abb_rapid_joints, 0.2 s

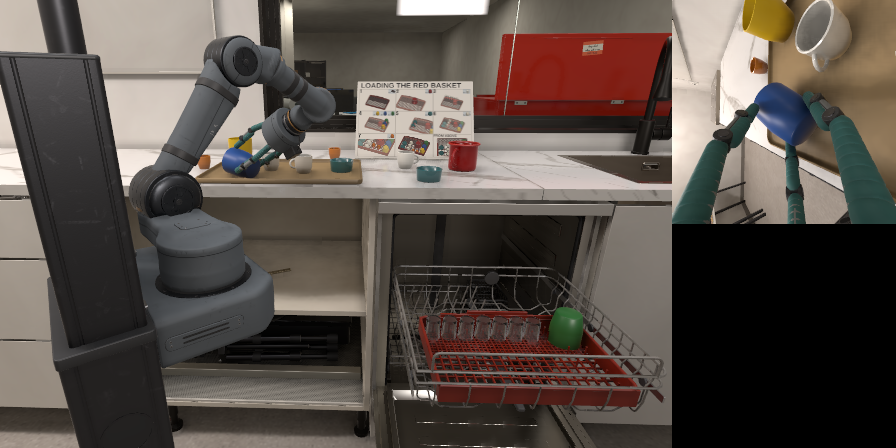R joints -94 85 28 92 24 103 55, 335 446 757, -32 79 -52, 90 9 -42, 77. Torso joints 590. Base. Camera -113 -624 958, 55 77 -33, 81 -58 0
MoveAbsJ [-93.6,85.3,27.7,92.3,24.2,102.7,55.1], vmax, fine, tool0;
g_MoveTo 76.7;
Set_torso [590.3];
Set_base [0.0,0.0,0.0];

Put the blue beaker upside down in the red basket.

MoveAbsJ [-93.4,85.2,27.5,92.2,24.0,103.0,55.2], vmax, fine, tool0;
g_MoveTo 67.3;
